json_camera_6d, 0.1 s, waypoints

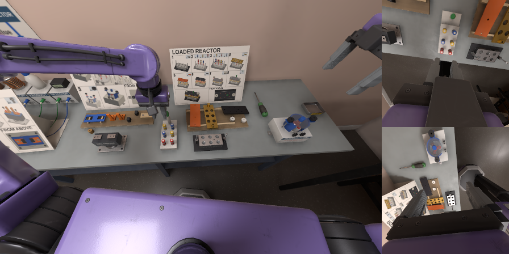R 412 -137 352, -1 52 86, 7 85 -51, 94. L -119 -48 494, -1 52 86, 100 -2 2, 28. Base. Head 5 59. Camera 620, 0 -52 -85
{"right": {"position": [0.412, -0.137, 0.352], "rotation": [0.997, -0.061, 0.043, 0.075, 0.854, -0.515], "gripper": 0.094}, "left": {"position": [-0.119, -0.048, 0.494], "rotation": [-0.027, -0.856, 0.516, 1.000, -0.019, 0.021], "gripper": 0.028}, "base": [0.000, 0.000, 0.000], "head": [0.088, 1.023]}

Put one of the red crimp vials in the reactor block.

{"right": {"position": [0.457, -0.092, 0.383], "rotation": [0.805, -0.508, 0.306, 0.593, 0.689, -0.417], "gripper": 0.094}, "left": {"position": [-0.089, 0.014, 0.545], "rotation": [-0.026, -0.856, 0.516, 1.000, -0.022, 0.014], "gripper": 0.027}, "base": [0.000, 0.000, -0.001], "head": [0.083, 1.015]}
